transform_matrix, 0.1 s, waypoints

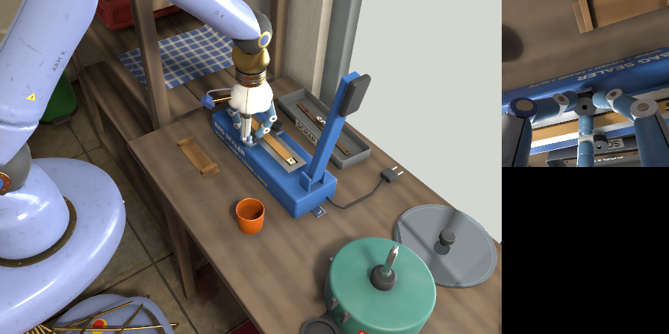R 529 -2 888, 0 1 -100, 73 69 1, 20, tips 0 -18 146, 15 9 145, -15 10 146. Base. Camera 112 -605 1562, 39 56 -73, 82 -57 0
matrix: -0.688 0.726 0.000 0.529 0.726 0.688 0.010 -0.002 0.007 0.007 -1.000 0.888; gripper: 0.020; thumb: 0.000 -0.018 0.146; index: 0.015 0.009 0.145; middle: -0.015 0.010 0.146
base: 0.000 0.000 0.000

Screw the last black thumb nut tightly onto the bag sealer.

matrix: -0.029 1.000 -0.004 0.528 1.000 0.029 0.006 -0.003 0.006 -0.004 -1.000 0.888; gripper: 0.006; thumb: 0.000 -0.008 0.141; index: 0.003 0.001 0.138; middle: -0.002 -0.001 0.138
